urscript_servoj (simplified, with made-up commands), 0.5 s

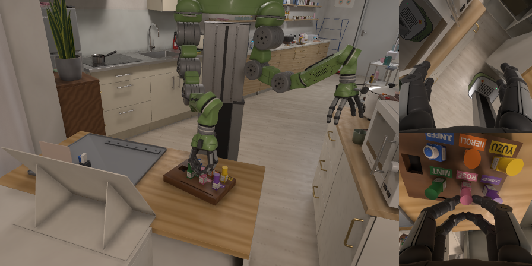R joints -14 25 22 61 131 124 81, 627 -88 99, 16 -6 -99, 37 93 0, 17, tips 18 -15 146, 18 18 146, -18 6 144, -18 -5 144. L joints 45 -15 83 61 69 -158 141, 391 510 253, 15 15 -98, 46 -89 -6, 126, tips 18 74 147, 18 -74 147, -18 -74 147, -18 74 147. Torso joints 804. Base. Camera 1491 -75 672, -90 -3 -43, -5 100 4
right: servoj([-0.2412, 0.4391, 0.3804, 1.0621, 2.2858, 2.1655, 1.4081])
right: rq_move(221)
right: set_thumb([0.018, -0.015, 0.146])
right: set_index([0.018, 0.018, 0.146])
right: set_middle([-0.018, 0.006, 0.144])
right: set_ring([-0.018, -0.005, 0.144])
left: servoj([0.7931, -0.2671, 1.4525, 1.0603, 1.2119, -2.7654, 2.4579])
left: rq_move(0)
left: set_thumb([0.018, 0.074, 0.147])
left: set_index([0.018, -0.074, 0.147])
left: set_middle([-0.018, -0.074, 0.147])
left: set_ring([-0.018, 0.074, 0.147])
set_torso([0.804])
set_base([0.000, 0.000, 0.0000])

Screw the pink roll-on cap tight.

right: servoj([-0.2598, 0.5844, 0.2577, 0.9872, 2.0771, 2.3709, 2.4076])
right: rq_move(251)
right: set_thumb([0.018, -0.003, 0.142])
right: set_index([0.018, 0.000, 0.139])
right: set_middle([-0.018, -0.004, 0.139])
right: set_ring([-0.018, 0.004, 0.139])
set_base([0.000, 0.000, 0.0001])
